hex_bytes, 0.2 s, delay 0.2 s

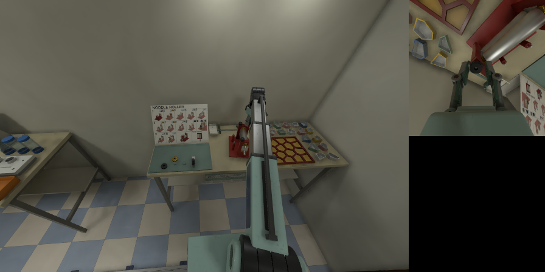R 320 614 776, 0 100 0, -76 0 -65, 35. Base. Camera 791, 0 69 72, 100 0 0

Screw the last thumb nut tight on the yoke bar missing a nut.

8008008007FF7FB313A24800800800
